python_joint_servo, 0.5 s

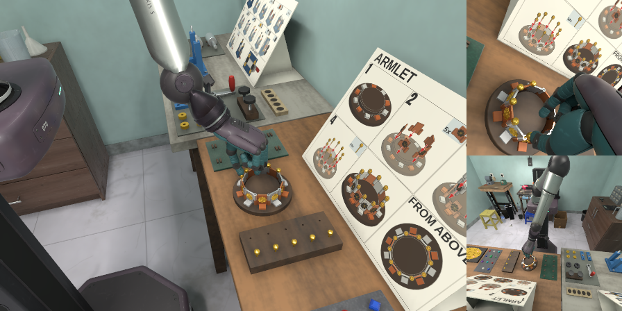R joints -30 59 -26 121 11 -24 26, 482 -8 68, -3 -10 -99, 95 -31 0, 10, tips 14 29 124, 15 65 125, 6 43 74, -10 40 66, -22 39 59. Torso joints 809. Base. Camera 357 -486 525, 15 75 -64, 97 -24 -7
arm.servo_j([-0.526, 1.025, -0.448, 2.106, 0.194, -0.422, 0.457])
arm.gripper.move(0.010)
arm.move_thumb(0.014, 0.029, 0.124)
arm.move_index(0.015, 0.065, 0.125)
arm.move_middle(0.006, 0.043, 0.074)
arm.move_ring(-0.010, 0.040, 0.066)
arm.move_little(-0.022, 0.039, 0.059)
torso.move(0.809)
base.move(0.000, 0.000, 0.000)

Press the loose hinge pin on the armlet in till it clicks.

arm.servo_j([-0.518, 1.073, -0.434, 2.085, 0.204, -0.448, 0.465])
arm.move_thumb(0.015, 0.029, 0.124)
arm.move_ring(-0.010, 0.040, 0.065)
arm.move_little(-0.021, 0.039, 0.059)
